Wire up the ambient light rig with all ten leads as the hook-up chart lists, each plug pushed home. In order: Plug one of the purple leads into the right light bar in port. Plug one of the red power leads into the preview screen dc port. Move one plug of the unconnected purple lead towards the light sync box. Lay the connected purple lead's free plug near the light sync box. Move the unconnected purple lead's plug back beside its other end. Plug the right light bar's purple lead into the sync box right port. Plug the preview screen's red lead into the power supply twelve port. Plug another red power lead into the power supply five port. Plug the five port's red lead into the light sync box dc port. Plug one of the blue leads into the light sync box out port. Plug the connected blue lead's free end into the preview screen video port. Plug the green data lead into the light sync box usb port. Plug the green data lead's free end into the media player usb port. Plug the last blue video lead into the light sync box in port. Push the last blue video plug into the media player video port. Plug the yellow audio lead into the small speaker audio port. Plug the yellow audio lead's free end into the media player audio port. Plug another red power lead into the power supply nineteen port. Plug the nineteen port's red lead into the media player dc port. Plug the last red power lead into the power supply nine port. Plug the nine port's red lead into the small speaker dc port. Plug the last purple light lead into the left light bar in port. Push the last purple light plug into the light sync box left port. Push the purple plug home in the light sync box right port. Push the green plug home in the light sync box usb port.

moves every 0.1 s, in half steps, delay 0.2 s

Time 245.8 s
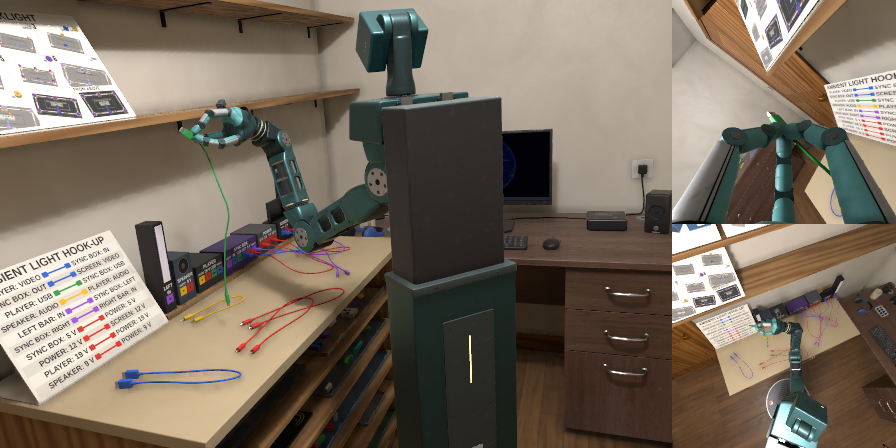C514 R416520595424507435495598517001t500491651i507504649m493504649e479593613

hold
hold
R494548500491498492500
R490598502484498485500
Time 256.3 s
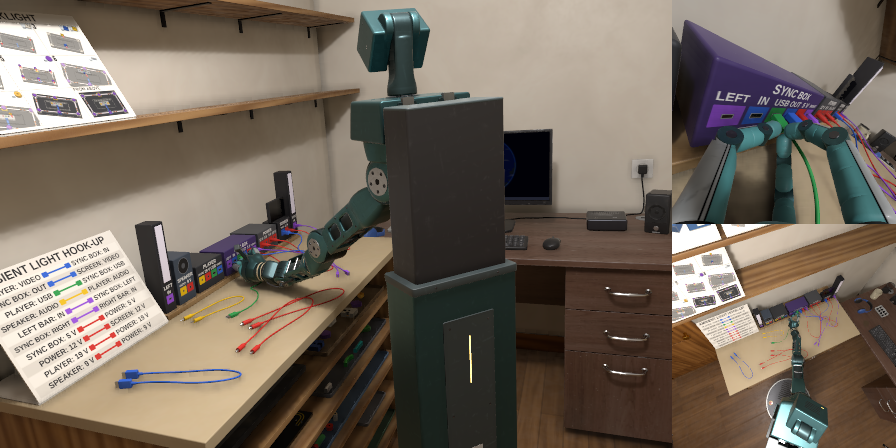C514 R414636704463503593593500537004t500487651i508505648m493504648e487601613

R509502481i506503502m488507504
R516500468490500502500t500501500i499500499
R517494464483500506500
R516488471483500509500i497498499m497502500
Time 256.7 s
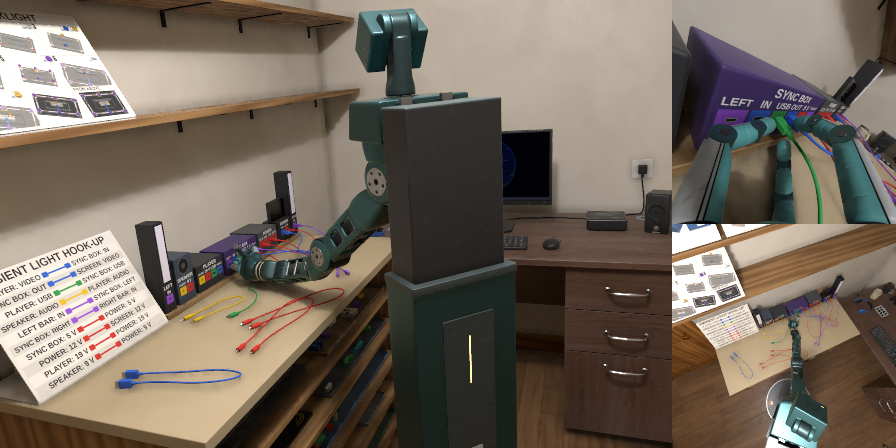C514 R413635702462503593593499538028t500479653i521512654m481511653e490607608

R504486496499498510500m502499499
R492488520514498508500m506497498
R488488530523498508500m506496498
R499462513519492518500
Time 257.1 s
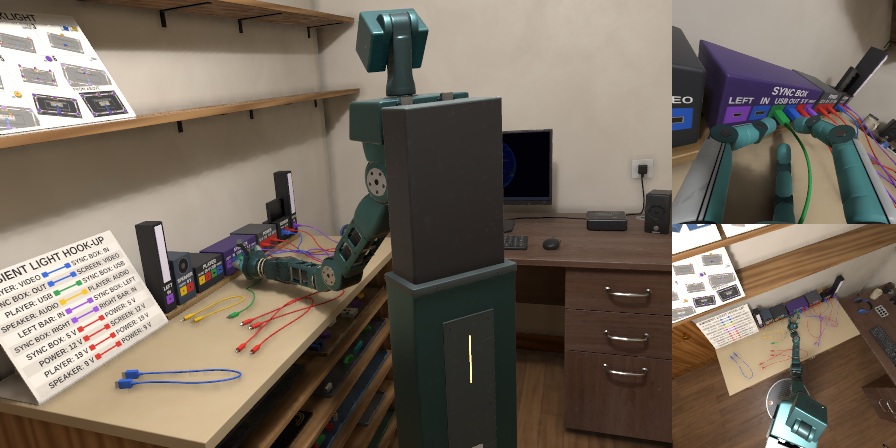C514 R415633697461508592592507538028t500480653i518510653m476514654e495616601

R512430484510484534500
R517408458505474542500m503498499
R516390441502464542500m510494497
R518398430497456535500m504498499
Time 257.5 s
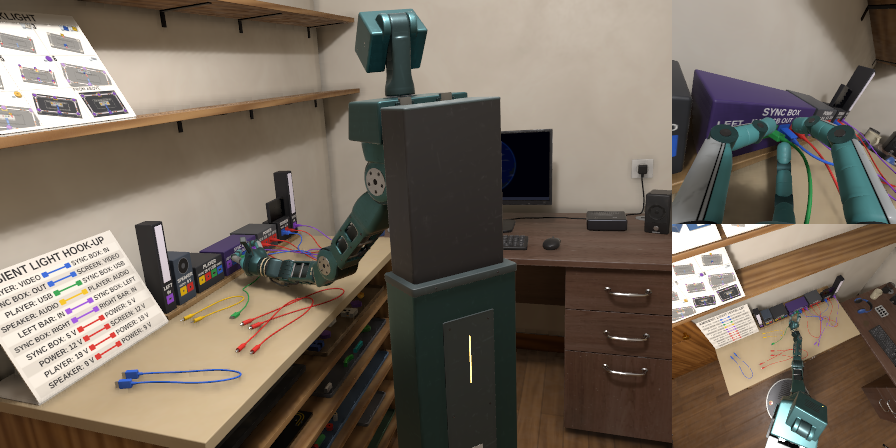C514 R415626700456493589588516545029t500480653i517510653m475514655e494613605

R519404420494448527500
R521416413491444516500
R520430410489444503500m499500500
R519450409487444491500
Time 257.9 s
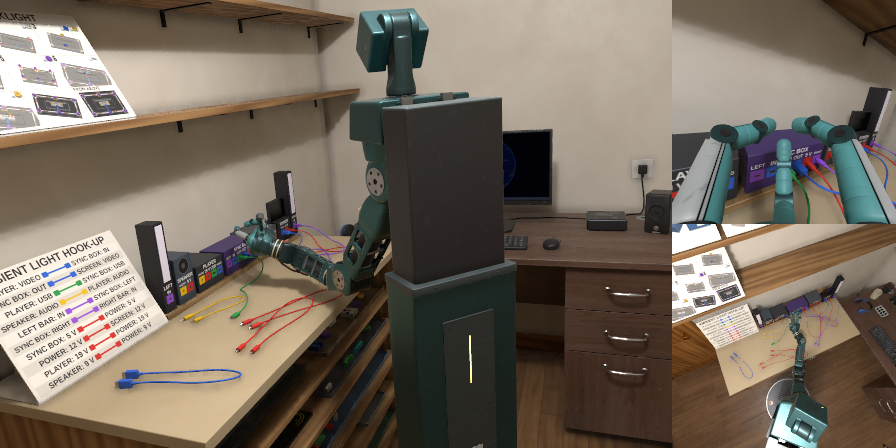C514 R418602684434480572563538568022t500480653i517510653m484509652e503621599

R516476406483446477500
R515500405480450465500
R515524407477456454500
R513546406474460446500
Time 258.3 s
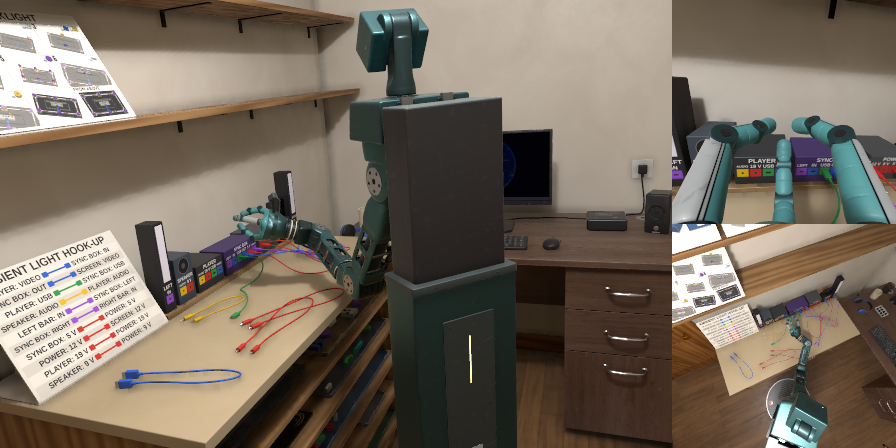C514 R422591663410490542534544583023t500480653i517510653m483510652e509623598

R509562410469466439500
R505572418465470435500
R504578430461476434500
R502582445459480435500
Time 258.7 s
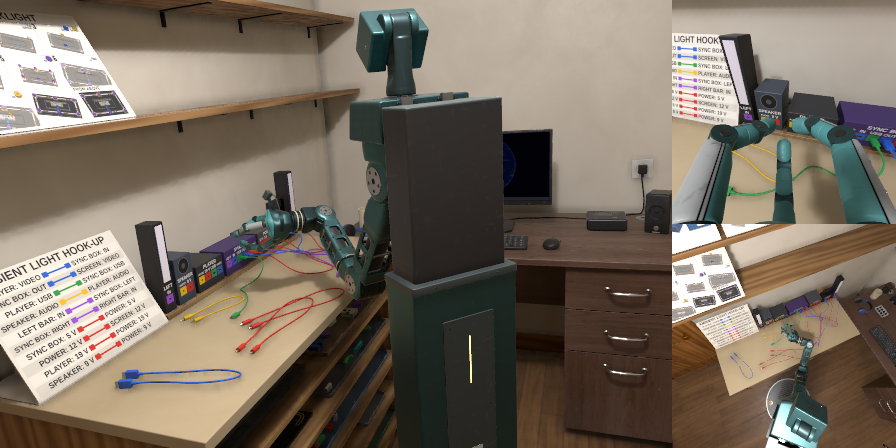C514 R424601642406531512527549583023t500480653i517510653m483510652e510623599

R500580456456482435500
R499578466454484438500
R496576475451488444500
R495568482456490454500
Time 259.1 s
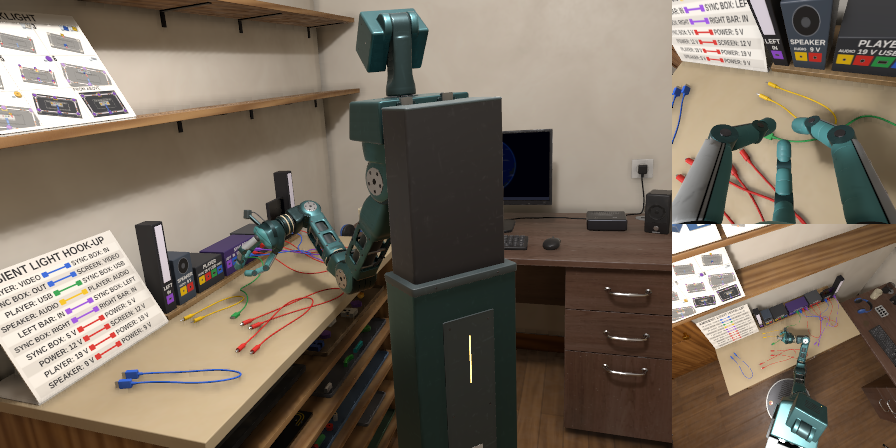C514 R425619629432571482540557572023t500480653i517510653m483510652e503619602

R498538490475494474500
hold
hold
hold
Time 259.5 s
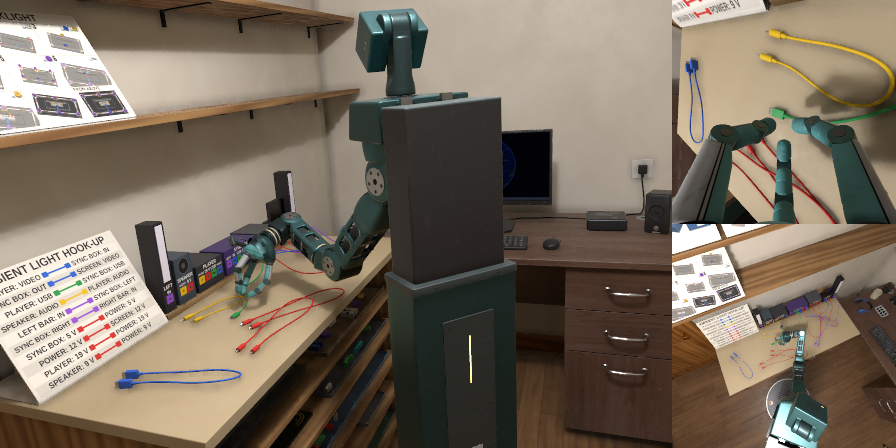C514 R425633624459579455554561558023t500480653i517510653m483510652e496612607

R484518485503492500500t500499500i501501500m499501500
R470534470503482500500
R473540470501480501500
R484538482501484501500
